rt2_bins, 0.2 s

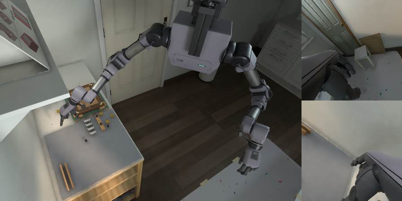R 400 -667 92, 5 -1 -100, 77 -63 4, 68, tips 15 -9 124, 26 104 125, 5 44 80, -11 40 66, -27 37 60. L 402 401 202, 1 -1 -100, -100 1 -1, 34, tips 15 -23 124, 23 -71 125, 5 -71 125, -11 -40 66, -27 -38 60. Base. Camera 973 2 1142, -66 -15 -73, -31 95 8

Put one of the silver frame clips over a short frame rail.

0 128 128 128 128 128 128 71 128 128 128 128 128 128 128 126 127 128 128 128 128 128 128 128 128 128 128 128 128 165 128 128 128 128 128 128 128 128 128 128 128 128 128 128 128 128 128 128
